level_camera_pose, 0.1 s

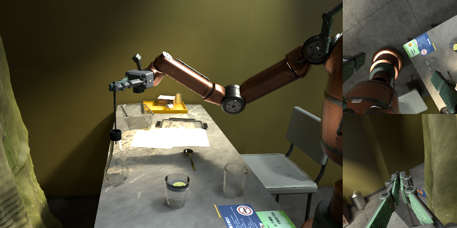R -181 223 944, -44 1 -90, -90 0 44, 5. L 402 58 598, 0 100 0, -79 0 61, 138. Camera 1329, 1 31 95, 100 -4 0
R455556486456501410410500544005 L600514400500600500421500561138

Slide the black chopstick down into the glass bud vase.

R455562486456501410410500544000
